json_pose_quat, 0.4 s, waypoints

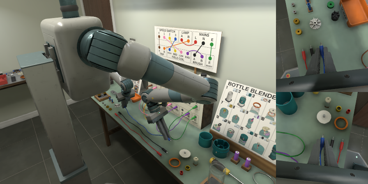R 392 -167 889, 8 -48 -87, -99 -14 -2, 12. L 391 303 883, 9 47 -88, 99 -14 3, 12. Camera -159 -741 1592, 49 74 -45, 81 -58 -7
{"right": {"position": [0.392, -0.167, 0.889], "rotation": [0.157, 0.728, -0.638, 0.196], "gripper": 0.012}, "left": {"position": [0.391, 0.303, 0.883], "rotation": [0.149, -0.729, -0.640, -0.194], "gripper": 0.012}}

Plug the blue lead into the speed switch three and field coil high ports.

{"right": {"position": [0.442, -0.081, 0.949], "rotation": [0.086, 0.843, -0.479, 0.226], "gripper": 0.000}, "left": {"position": [0.447, 0.272, 0.956], "rotation": [0.028, -0.848, -0.478, -0.227], "gripper": 0.000}}
